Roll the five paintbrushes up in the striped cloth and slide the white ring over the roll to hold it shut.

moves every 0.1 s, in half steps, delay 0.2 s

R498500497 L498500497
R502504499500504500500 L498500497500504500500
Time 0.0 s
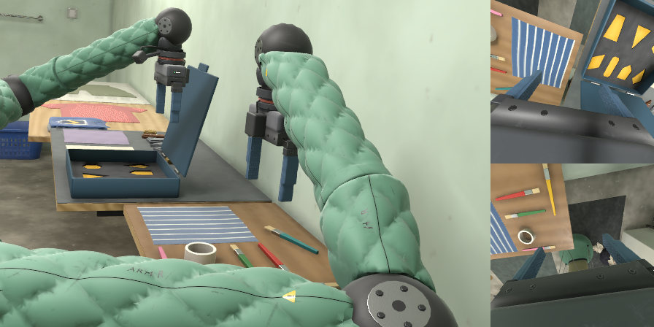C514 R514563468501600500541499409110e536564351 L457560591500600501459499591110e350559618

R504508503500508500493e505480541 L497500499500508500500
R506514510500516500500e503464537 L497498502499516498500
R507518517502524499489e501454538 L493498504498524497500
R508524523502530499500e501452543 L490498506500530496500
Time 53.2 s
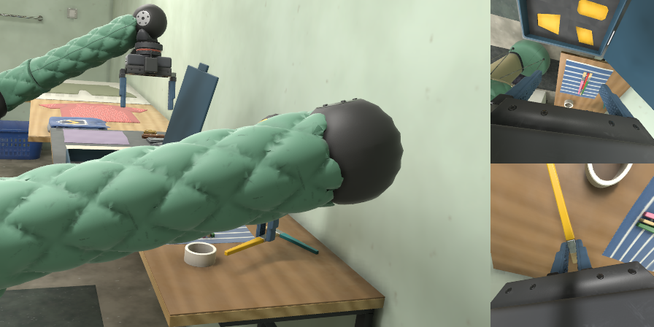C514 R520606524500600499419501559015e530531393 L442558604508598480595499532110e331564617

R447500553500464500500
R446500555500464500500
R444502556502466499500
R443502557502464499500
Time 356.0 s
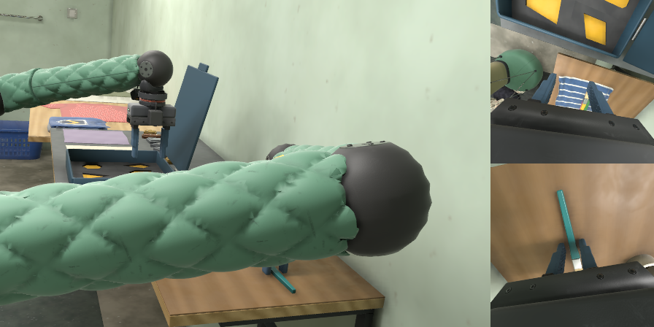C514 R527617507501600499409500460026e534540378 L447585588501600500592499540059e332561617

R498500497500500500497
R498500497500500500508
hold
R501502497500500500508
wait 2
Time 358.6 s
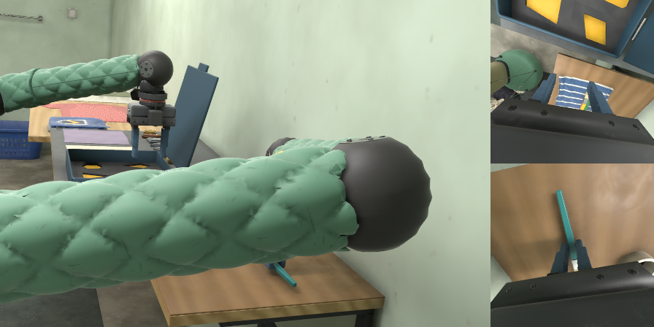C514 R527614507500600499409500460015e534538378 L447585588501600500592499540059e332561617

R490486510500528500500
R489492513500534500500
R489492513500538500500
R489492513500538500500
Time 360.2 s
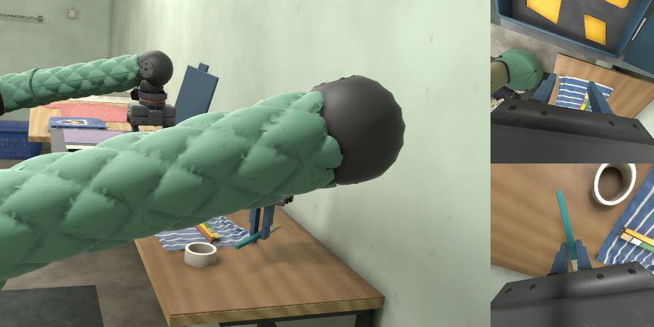C514 R518604519500600499414500551015e529525391 L447585588501600500592499540059e332561617

R484498520500538500500e481492573
R484498520500538500500e480494575
R484502520502538499500e479496573
R482500521502536499500e479496573
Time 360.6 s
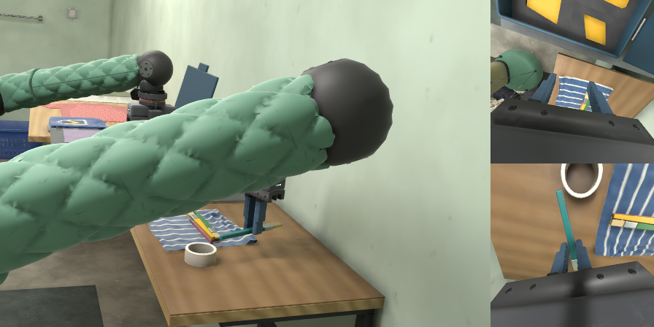C514 R514604523499600499432500573015e526521396 L447585588501600500592499540059e332561617

R481500520501536502500e479496573
R481500520501538502500e477496574
R483500519500538500500
R483500519500538500500
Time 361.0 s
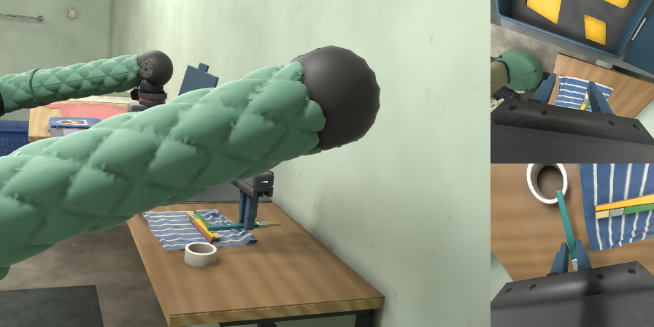C514 R510603529499600500458500591015e524518402 L447585588501600500592499540059e333561617

R481500520500536500500
R483500519502536499500
R481498520502538499500
R481500520500536500500
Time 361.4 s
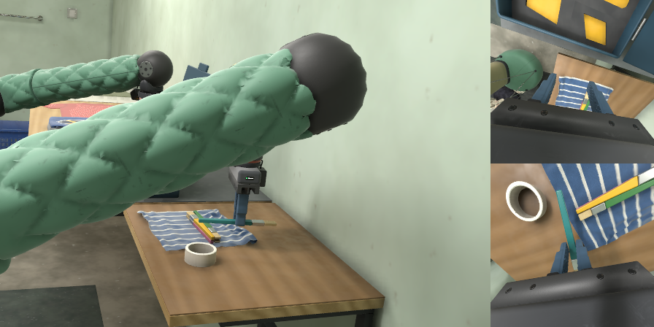C514 R506603533499600500482500598015e521515408 L447585588501600500592499540059e333561617

R481502520500536500500
R481504520500538500500
R481502520500538500500
R479502521500538500500
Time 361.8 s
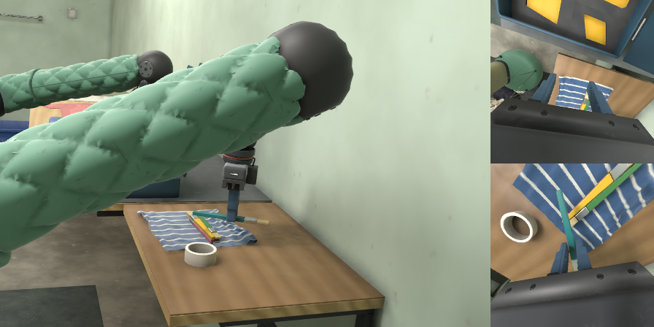C514 R502603538499600500512500599015e517512414 L447585588501600500592499540059e333561617

R479502521500538500500
R479504521500538500500
R479506521502536499500
R481506520502536499500
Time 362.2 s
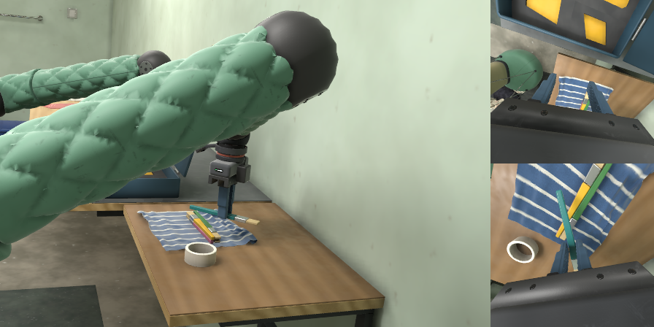C514 R497604544499600500540500592015e513509420 L447585588501600500592499540059e333561617

R478504519500536500500
R479504521501538502500
R479504521500538500500
R481504520500538500500
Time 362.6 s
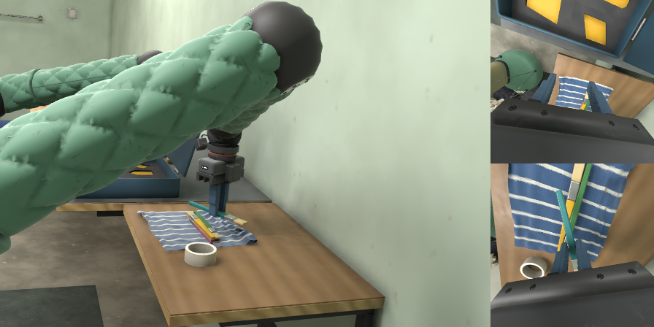C514 R493605549499600501564500577015e509506426 L447585588501600500592499540059e333561617

R481504520502536499500
R482506517502532499500
R484508513500526500500
R491514508500518500500
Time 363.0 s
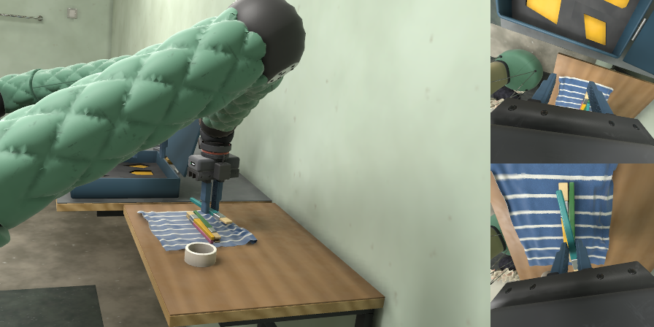C514 R489606554499600501581500559015e504503432 L447585588501600500592499540059e333561617

R497518502500510500500
R499518498
R498518497500502500500
R498514497
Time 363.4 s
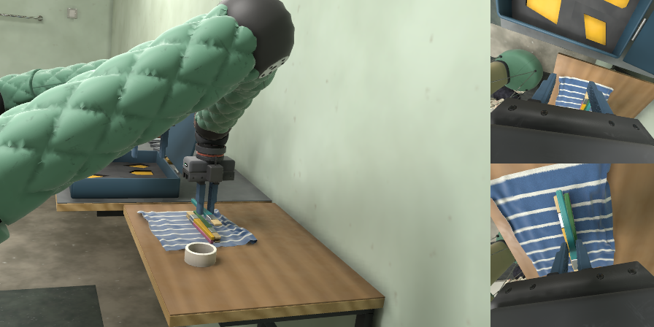C514 R486608557500600501590500544015e501503436 L447585588501600500592499540059e333561617

R499510498
hold
hold
hold
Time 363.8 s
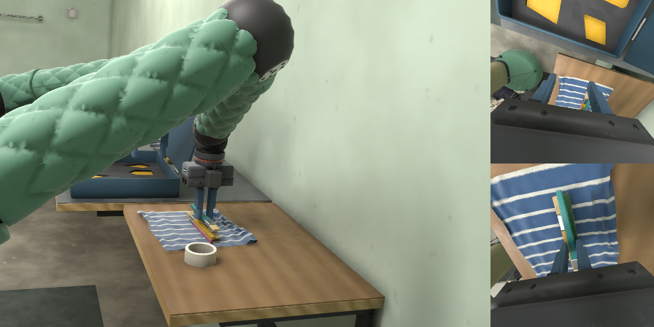C514 R485611557500600501590500543015e502504437 L447585588501600500592499540059e333561617

hold
R502502495
R502504495
R504508495
R504508495
R502508495
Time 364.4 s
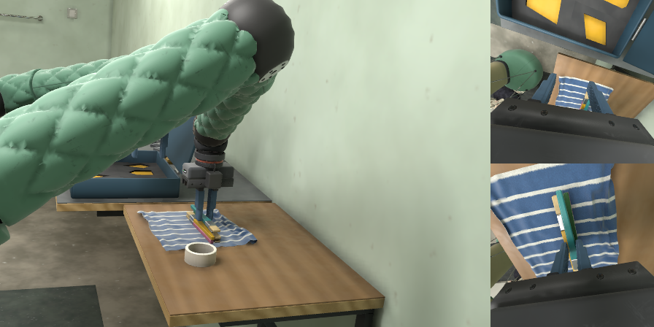C514 R486612557500600501590500543015e502504437 L447585588501600500592499540059e333561617

R502506495
hold
hold
hold
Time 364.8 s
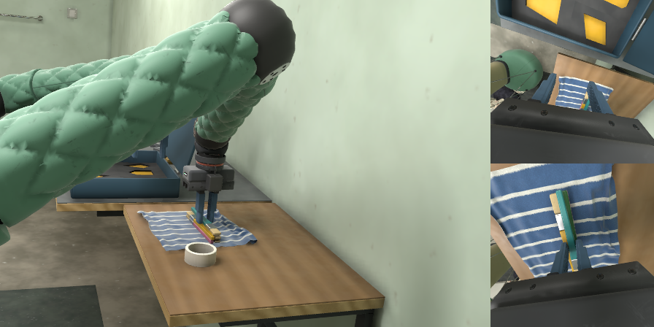C514 R486613556500600501590500543015e502505437 L447585588501600500592499540059e333561617

R500502496500500500508
hold
hold
hold
R499500498
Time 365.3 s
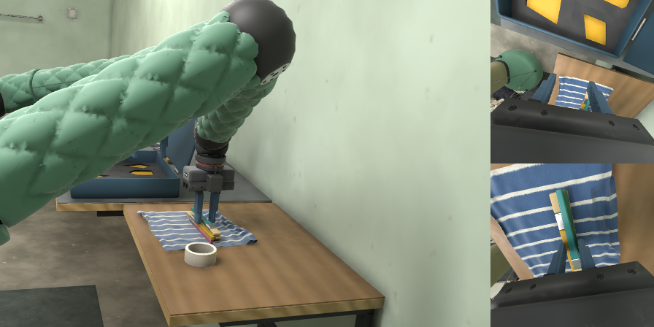C514 R486613556500600501590500543023e502505437 L447585588501600500592499540059e333561617

hold
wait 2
R501496497
R501490497
R501480497
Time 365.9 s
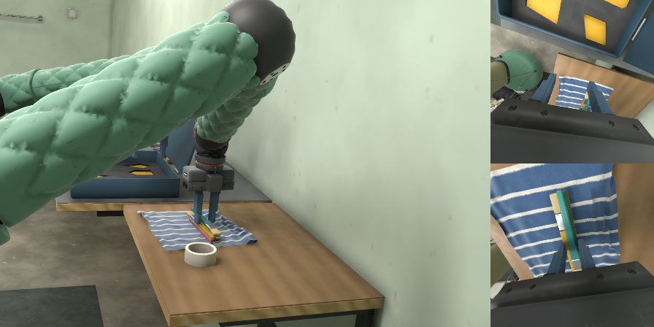C514 R486613556500600501590500543023e502505437 L447585588501600500592499540059e333561617

R503476496502500499504 L502500495
R508474493 L508502493
R515476489 L517506490500500500497
R528482484 L535514485500500500509
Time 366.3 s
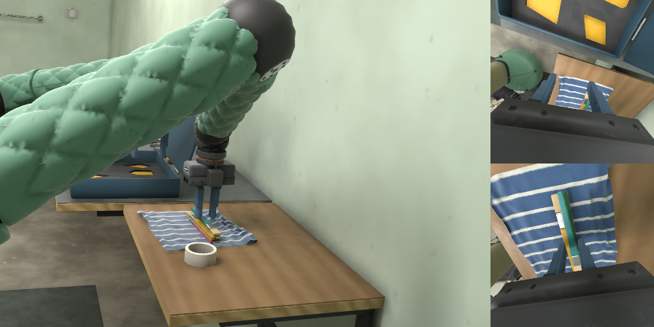C514 R486610556500600501590500543028e502503436 L447585588501600500592499540059e333561617

R541486479 L555522479
R554490474 L569526475500500500497
R558492472500502500505 L574528477
R553496475 L574530481502500499497e545506502
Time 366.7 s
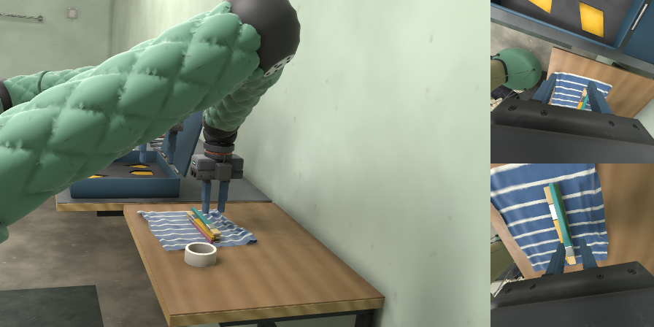C514 R492605554500600502590499543027e504502431 L454588585500600500592500540058e340561618

R545498482500500500506e500526532 L576532485e547506501
R537504488 L574532489500500500497
R531506494 L576534492
R526510497 L577536494501500497497
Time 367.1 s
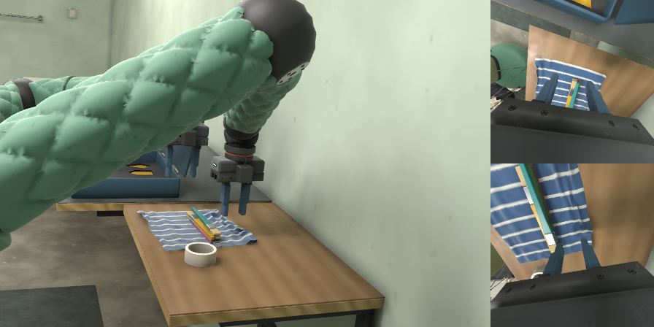C514 R503604549500600502591500542033e507503426 L470595582500600501592499540052e356560618

R527508499 L578536493
R524510498 L574534493500500500497
R520512495500500500505 L563530494500500500500e543514494
R514508497 L545522495502500499497
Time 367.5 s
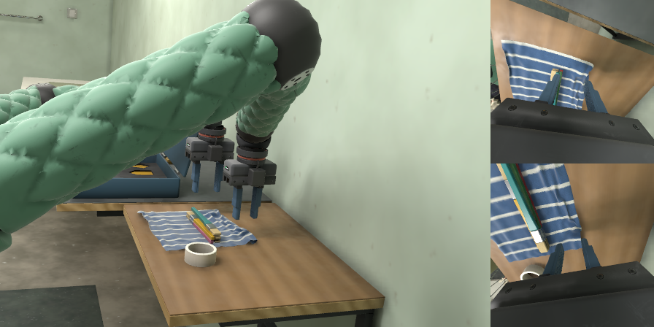C514 R510606549500600502591500542033e509505425 L487602581501600500592499540046e371562617

R508504498 L528512496501500497500
R503502496499500498497 L514506497499500498497
hold
R501500497 L500500496
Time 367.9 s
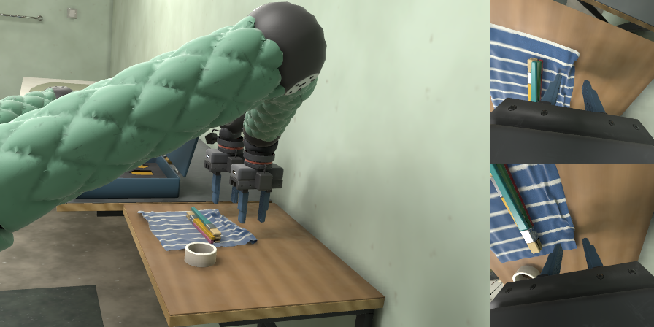C514 R513608549499600501591500542038e510506426 L498608580500600501592499540040e381563615

hold
hold
hold
L498500497500500500503
hold
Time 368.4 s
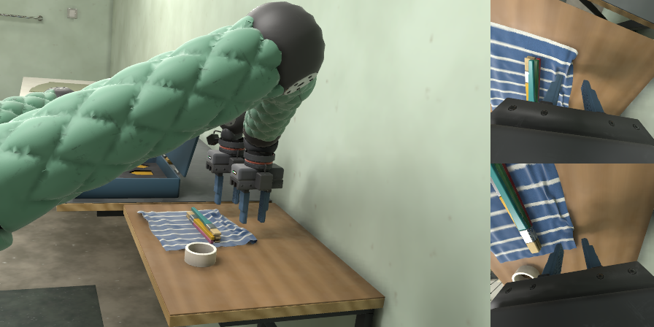C514 R513607549500600501591500542035e510506426 L498608580501600500592499540037e381563615

L501500497502500499497
hold
hold
R502508495500500500503 L501506493500500500497
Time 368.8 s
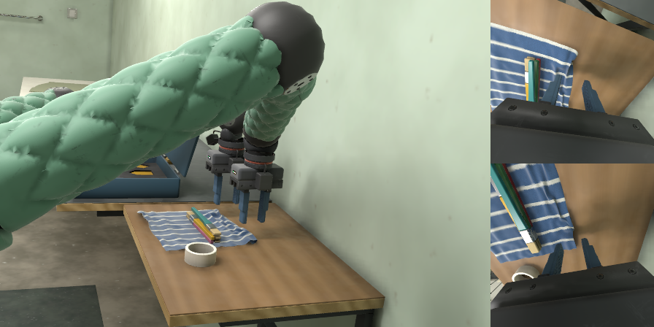C514 R513607549500600501591500542035e510506426 L498608580501600500592499540040e381563615

R503516496500500500497 L504512491
R504526495 L506520490498500501497
R506530494 L508526489
R503528494 L506526490
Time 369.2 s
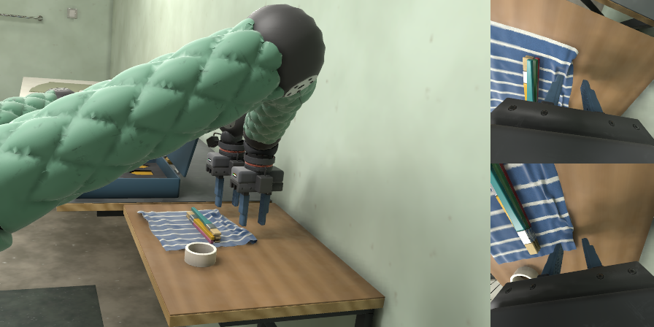C514 R514610549500600501591500542033e510507426 L499610580501600501592499540031e381563615

R502524495 L502522492
R500518496 L500516496
R498514497 L501514497
R500512496502502499503 L501512497502500499503
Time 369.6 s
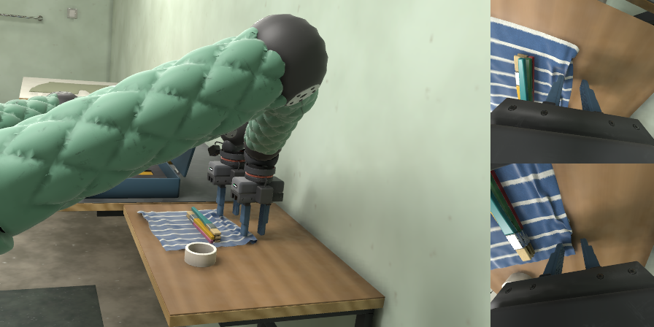C514 R514615548500600501591500542032e511510427 L500615578501600500592499540032e383566615

R501510497502502499497 L500508496502500499497
R501504497500500500500
L498500497500500500497
R497500495500500500497 L497500495
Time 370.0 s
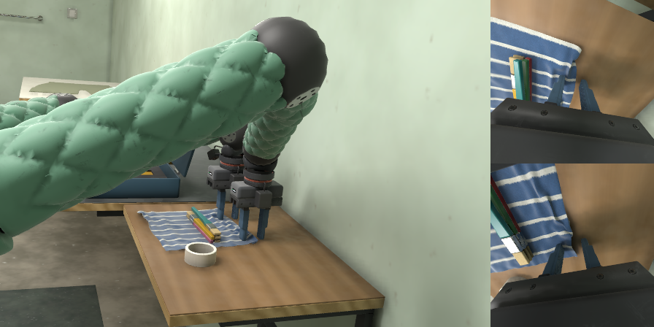C514 R514617548500600501591499542029e512510427 L500617578501600501592499540029e383567615

R497502495 L497500495500500500497
R497500495500500500497 L497500495
L495500496500500500497
R498500497500500500497 L495500496
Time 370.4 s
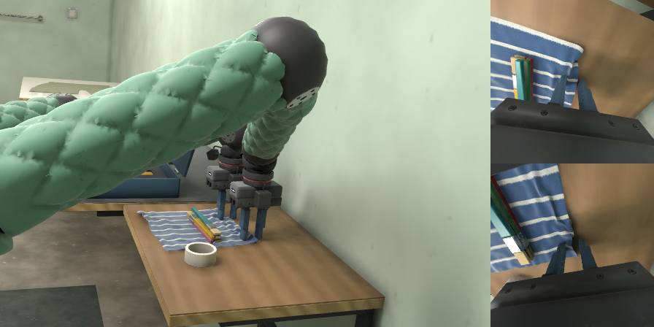C514 R514617548500600501591500542026e512510427 L499617578501600501592499540022e382567615

R497502495 L495500496500500500497
R495502496502500499497 L495498496
R495500496 L495498496500500500497
R495500496500500500497 L496500493
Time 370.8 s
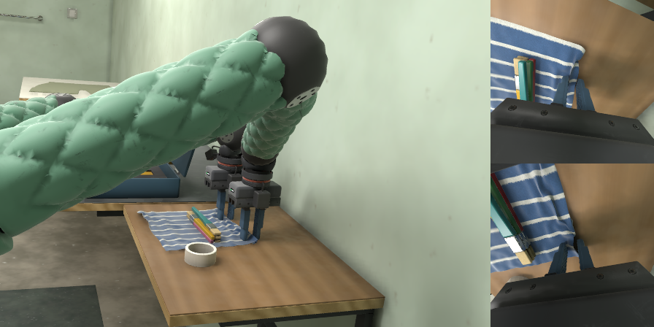C514 R513617548500600501591500542020e512510427 L499617578501600501592499540016e382567615

R497502495 L496500493500500500497
R497502495500500500497 L497500495
L497500495501500502497
R498500497500500500497
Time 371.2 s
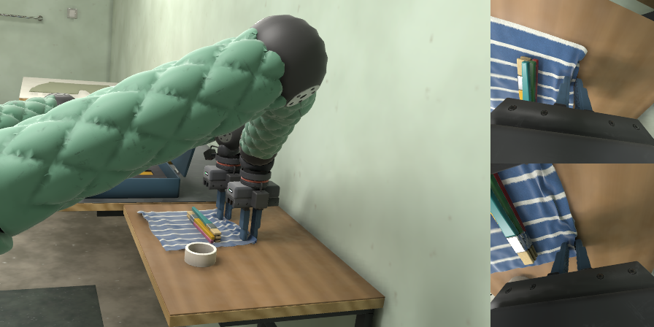C514 R512618547500600501591500542011e512510427 L498617577501600501592499540010e381567615

L500500496500500500500
R500500496500500500497 L499500498500500500497
L498498497
R500500496500500500505 L498498497500500500505
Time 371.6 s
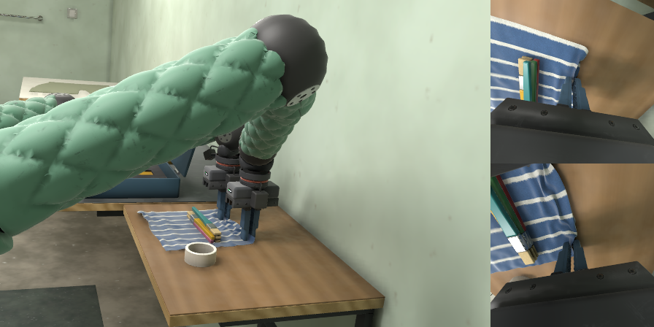C514 R512618547500600501591500542002e511510427 L497617577501600501592499540002e381567615

L498500497
hold
hold
hold
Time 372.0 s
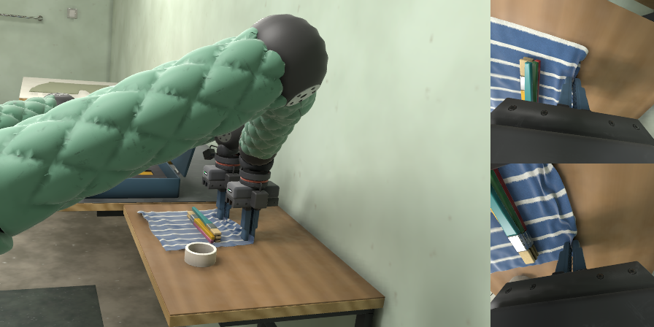C514 R512617547500600501591500542004e512510427 L497617577501600501592499540004e381567615

hold
hold
R499500498500500500497 L500500496500500500497
hold
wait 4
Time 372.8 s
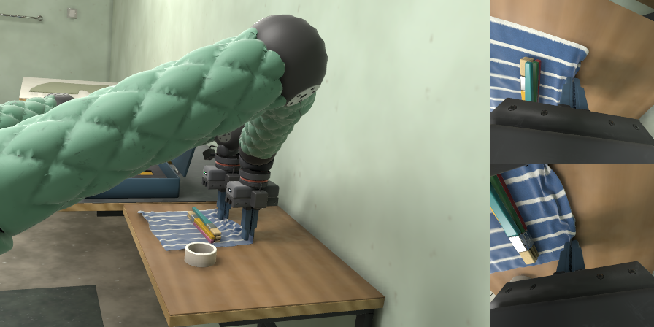C514 R512617547499600501591500542002e511510427 L497617577501600501592499540002e381567616

R500498496502500499507 L498496497500500500507
R497492495 L498492497
R495486496500500500500 L495486496
R495482496 L493484495
R494482494 L493482495
R493480492e488516541 L493480495e480498505
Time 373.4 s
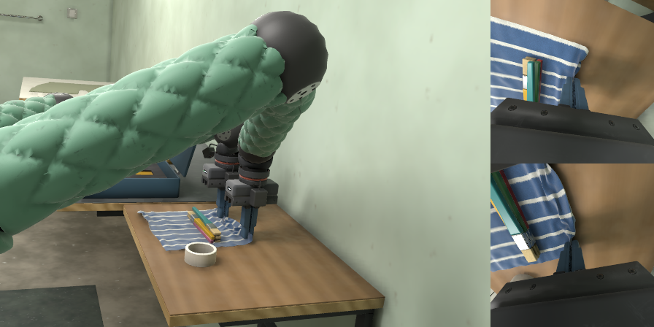C514 R511616547500600502591500542002e511509426 L496615577501600501592499540002e380566616

R491480491e485510538 L492480493
R490480490 L489482492
R488482491 L489482492
R488482491 L489482492
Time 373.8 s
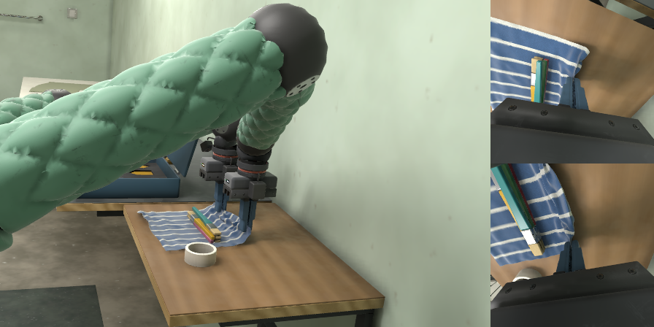C514 R510612546500600501591500542002e510506425 L495611577501600501592499540002e379564616

R487484489 L486486492
R486484487 L484488493
R484486488 L484488493
R484488488 L483488491
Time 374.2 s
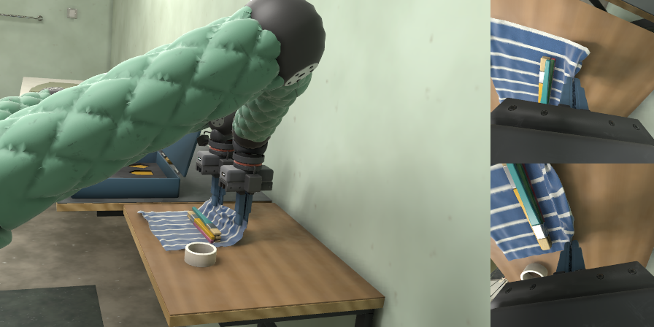C514 R507608545500600501591500542002e509503423 L492608576501600501592499540002e377563616

R483490486 L482490489
R483490486 L482490489
R482492487 L482492489
R480494488 L482494487
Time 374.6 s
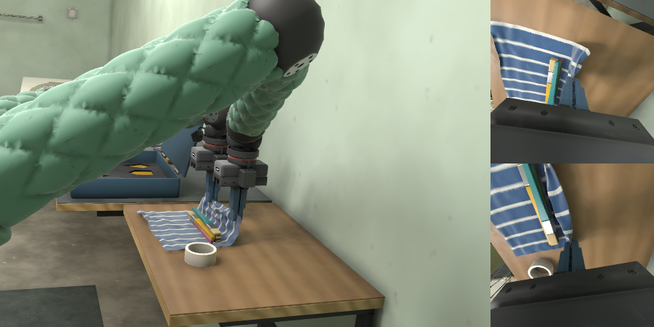C514 R504605543500600501591500542002e508500421 L489606575501600501592499540002e374563617

R480496488 L482494489
R480498488 L485494490
R485498490 L488496491
R492498493 L492498493
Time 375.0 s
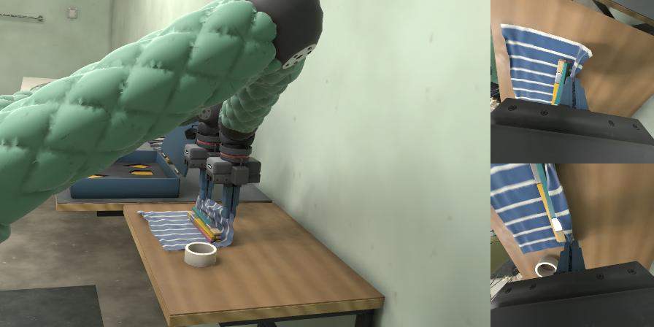C514 R500603541500600501591500542002e507497419 L485604573501600501592499540002e372563617

L495500496
R498502497
hold
hold
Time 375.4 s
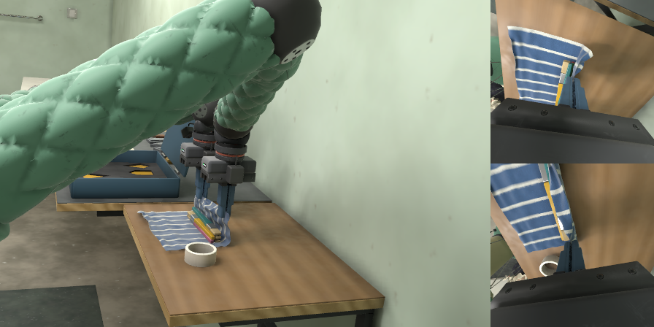C514 R497603540500600501591500542002e507496419 L483603572501600501592499540002e370563617

R497502495 L497500495
R494502494 L496500493
R491502491 L493502492
R488504491500498500500 L489504492
